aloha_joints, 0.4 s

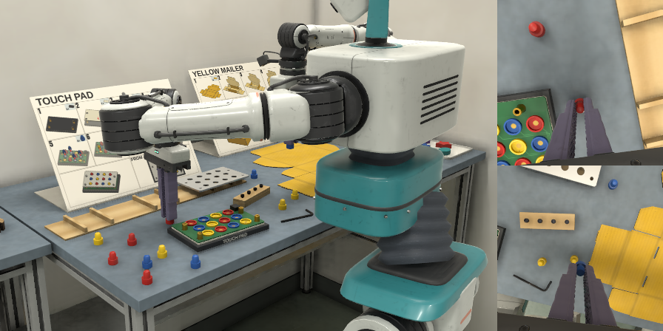R joints 102 41 -87 121 -77 95 -99, 358 -138 975, 0 0 -100, 0 -100 0, 12. L joints 84 43 -90 100 85 -87 -45, 466 193 849, 0 0 -100, 97 -23 0, 12. Torso joints 329. Base. Camera -446 1027 1354, 60 -74 -30, -78 -63 0
[1.465, 0.743, -1.575, 1.752, 1.479, -1.512, -0.786, 0.10, 1.786, 0.715, -1.526, 2.113, -1.337, 1.649, -1.726, 0.09, 0.329, 0.000, 0.000, 0.000]

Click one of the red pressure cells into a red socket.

[1.530, 0.737, -1.527, 1.790, 1.543, -1.595, -0.747, 0.00, 1.786, 0.715, -1.526, 2.114, -1.337, 1.649, -1.726, 0.00, 0.329, 0.000, 0.000, 0.000]
